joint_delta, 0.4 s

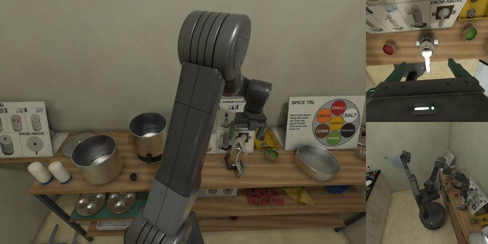R joints 47 35 83 0 62 -35, 357 -408 1004, 0 0 -100, -20 -98 0, 110. Torso joints 480. Base. Camera -86 -23 1531, 74 -18 -65, -24 -97 0

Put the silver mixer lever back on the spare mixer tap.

R547426558500517457500 B500500500
